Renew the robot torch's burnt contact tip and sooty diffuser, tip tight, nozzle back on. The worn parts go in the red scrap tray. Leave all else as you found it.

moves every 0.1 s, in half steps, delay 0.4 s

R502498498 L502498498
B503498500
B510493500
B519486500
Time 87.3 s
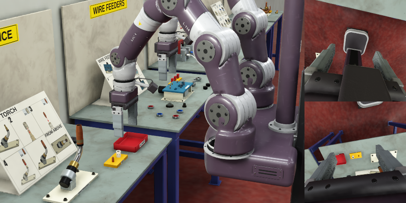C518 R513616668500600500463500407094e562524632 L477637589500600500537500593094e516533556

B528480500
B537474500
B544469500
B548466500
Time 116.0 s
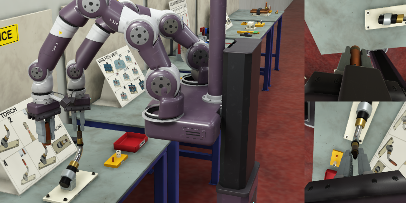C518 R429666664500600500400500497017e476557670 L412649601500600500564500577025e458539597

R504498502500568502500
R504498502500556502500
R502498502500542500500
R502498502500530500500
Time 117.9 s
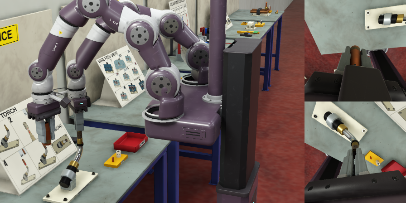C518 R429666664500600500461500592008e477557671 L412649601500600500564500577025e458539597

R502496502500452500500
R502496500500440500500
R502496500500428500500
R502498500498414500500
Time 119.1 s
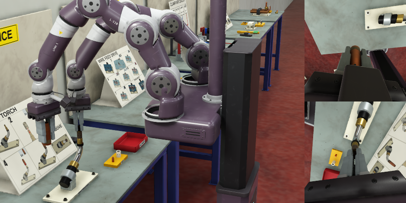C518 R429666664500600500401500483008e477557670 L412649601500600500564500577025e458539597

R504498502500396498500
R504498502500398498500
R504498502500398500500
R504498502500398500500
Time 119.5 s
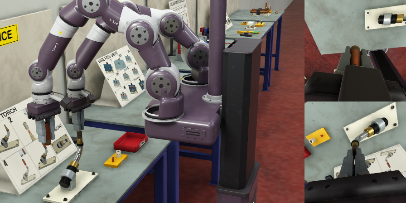C518 R429666664500600500450500413008e477557670 L412649602500600500564500577025e458539597

R504498502500396500500
R504498502500396500500
R504498502500398500500
R504498504500398500500
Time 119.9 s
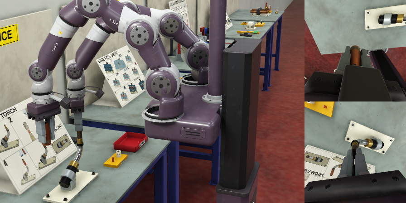C518 R429666664500600500526500403008e477557671 L412649601500600500564500577025e458539597

R502498504500398500500
R502498504502398500500
R502498504502396500500
R502498504500396500500
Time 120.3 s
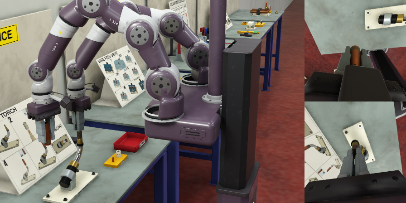C518 R429666664500600500587500450008e477557671 L412649601500600500564500577025e458539597

R500498504500400500500
R500498504500408502500
R500498502500420502500
R500498502500434500500
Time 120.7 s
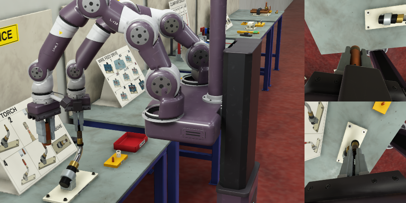C518 R429666664500600500596500526008e477558670 L413649601500600500564500577025e458539597

R500498502500446500500
R500500502500458502500
R500500502500470502500
R500498502500476500500
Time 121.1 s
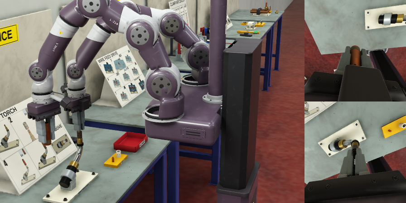C518 R429665664500600500557500582008e477558671 L413649601500600500564500577025e458539597

R500496502500480500500
R500496502500490502500
hold
hold
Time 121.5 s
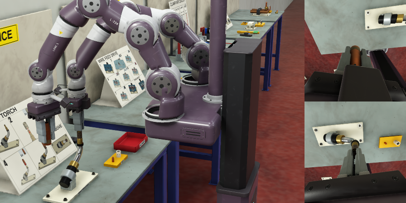C518 R429665664500600500527500596008e477558671 L413649601500600500564500577025e458539597

R500494502
R500492502
hold
R500490500500500502500
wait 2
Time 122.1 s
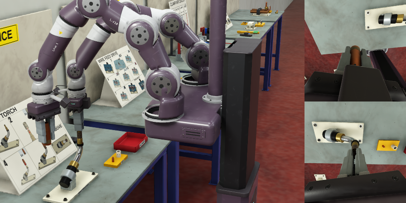C518 R429665664500600500518500598008e477558671 L412649601500600500564500577025e458539597

R500494500500500502514
R500498502500502502509
R504504502500512500500
R504502502500524500500
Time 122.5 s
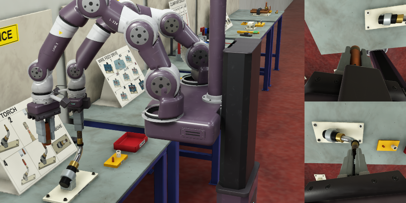C518 R429665664500600500517500598008e477557670 L412649602500600500564500577025e458539597

R502500502500536500500
R502500502500550500500
R504498502500564500500
R504498502500576500500
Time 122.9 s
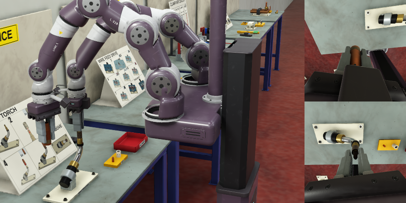C518 R429665664500600500524500597017e477557670 L413649601500600500564500577025e458539597

R504498502500590500500
R504500502500602500500
R504498500500606500500
R504498500500606500500
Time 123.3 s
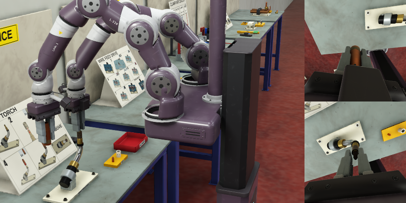C518 R429666664500600500561500579017e477558670 L412649601500600500564500577025e458539597

R502498502500606500500
R502498502500606500500
R504498502500606500500
R504498502500606500500
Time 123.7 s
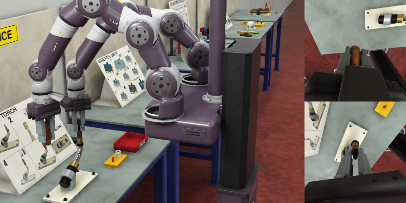C518 R429666664500600500599500514017e477558670 L412649601500600500564500577025e458539597

R502498502500606500500
R502498502500606500500
R504498502500606500500
R504498500500608500500
